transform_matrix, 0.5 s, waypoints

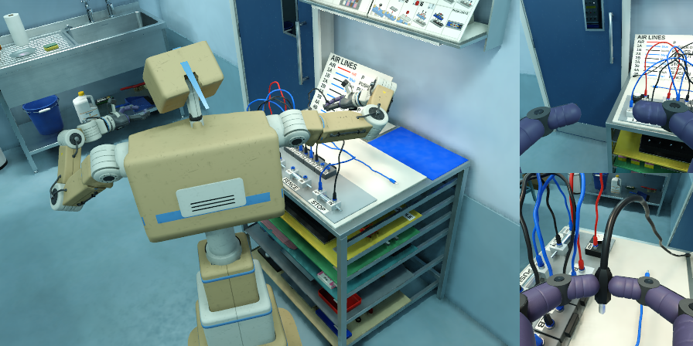R 468 -530 255, 73 57 -37, 62 -79 1, 6, tips 0 -14 130, 0 9 130. L 479 197 377, 64 -77 -9, -77 -64 0, 40, tips 0 29 130, 0 -28 131. Base. Camera -1175 -24 1157, 81 -9 -58, -19 -98 -10
right matrix: 0.285 0.616 0.734 0.468 0.231 -0.788 0.571 -0.530 0.930 0.007 -0.367 0.255; gripper: 0.006; thumb: 0.000 -0.014 0.130; index: 0.000 0.009 0.130
left matrix: 0.058 -0.770 0.636 0.479 -0.064 -0.638 -0.767 0.197 0.996 0.004 -0.086 0.377; gripper: 0.040; thumb: 0.000 0.029 0.130; index: 0.000 -0.028 0.131
base: 0.000 0.000 0.000

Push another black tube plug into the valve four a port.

right matrix: 0.285 0.617 0.734 0.468 0.231 -0.787 0.572 -0.530 0.930 0.006 -0.367 0.255; gripper: 0.000; thumb: 0.000 -0.001 0.122; index: 0.000 -0.010 0.115
left matrix: 0.058 -0.770 0.635 0.479 -0.064 -0.638 -0.768 0.196 0.996 0.004 -0.086 0.377
base: 0.094 0.097 -0.234
